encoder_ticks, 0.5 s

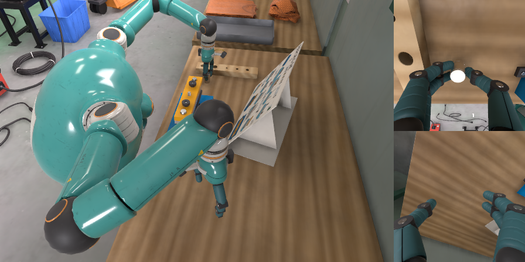R joints 127 130 -77 121 115 -110 -74, 285 -464 213, 0 -1 -100, -11 99 -1, 86, tips 0 -52 145, 12 51 147, -12 51 147. L joints 106 82 -80 114 -82 81 -61, 467 260 39, 0 0 -100, -45 -89 0, 18, tips 0 17 145, 12 -18 146, -12 -18 146. Torso joints 406. Base. Camera 178 -807 784, 15 69 -71, 97 -23 -1
3495,3525,1168,3427,3351,798,1209,86,0,-52,145,12,51,147,-12,51,147,3250,2978,1135,3344,1110,2971,1352,18,0,17,145,12,-18,146,-12,-18,146,406,0,0,2048

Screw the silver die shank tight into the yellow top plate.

3495,3525,1168,3427,3351,799,1209,87,0,-52,145,12,51,147,-12,51,147,3312,2974,1170,3362,1166,3036,1542,3,0,5,140,12,-8,143,-12,-8,143,406,0,0,2048
